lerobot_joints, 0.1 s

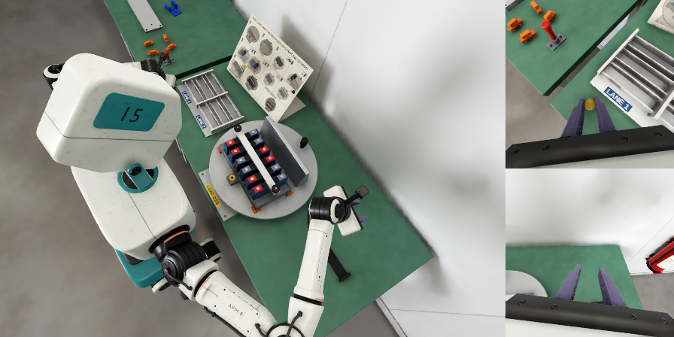R joints 137 68 -123 111 -109 72 61, 564 -410 283, 67 -22 -71, -32 -95 0, 42. L joints 113 102 -123 119 -120 73 67, 373 540 40, 28 27 -92, 69 -72 0, 24. Torso joints 320. Base. Camera 106 -384 1096, 30 31 -90, 81 -59 6
{"right_j1.pos": 136.8, "right_j2.pos": 68.4, "right_j3.pos": -122.6, "right_j4.pos": 110.7, "right_j5.pos": -109.4, "right_j6.pos": 71.6, "right_j7.pos": 61.3, "right_grip.pos": 33, "left_j1.pos": 113.5, "left_j2.pos": 101.8, "left_j3.pos": -123.3, "left_j4.pos": 118.9, "left_j5.pos": -120.4, "left_j6.pos": 73.3, "left_j7.pos": 67.0, "left_grip.pos": 19, "t1.pos": 320.4, "forward.pos": 0.0, "left.pos": 0.0, "turn_left.pos": 0.0}

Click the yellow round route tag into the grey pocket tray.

{"right_j1.pos": 136.8, "right_j2.pos": 68.5, "right_j3.pos": -122.6, "right_j4.pos": 110.7, "right_j5.pos": -109.4, "right_j6.pos": 71.6, "right_j7.pos": 61.3, "right_grip.pos": 33, "left_j1.pos": 114.5, "left_j2.pos": 101.6, "left_j3.pos": -118.8, "left_j4.pos": 122.7, "left_j5.pos": -117.7, "left_j6.pos": 78.7, "left_j7.pos": 66.3, "left_grip.pos": 0, "t1.pos": 320.5, "forward.pos": 0.1, "left.pos": 0.0, "turn_left.pos": 0.0}
